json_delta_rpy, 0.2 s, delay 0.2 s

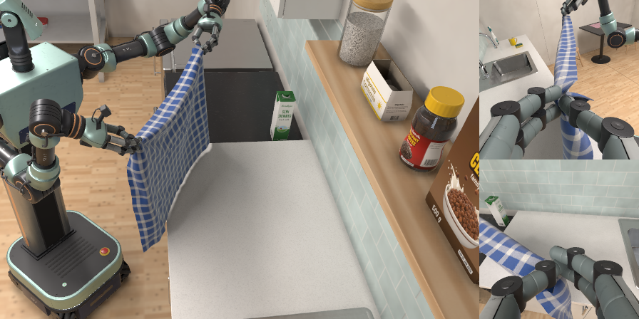R 624 -58 1349, 48 72 -50, 83 -56 0, 0, tips 0 0 144, 12 -2 145, -12 7 149. L 441 444 1348, 41 -84 -34, -91 -37 -19, 0, tips 0 8 147, 12 -5 148, -12 -4 148. Camera 1348 -702 2194, -38 62 -68, 80 59 9

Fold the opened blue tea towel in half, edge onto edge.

{}
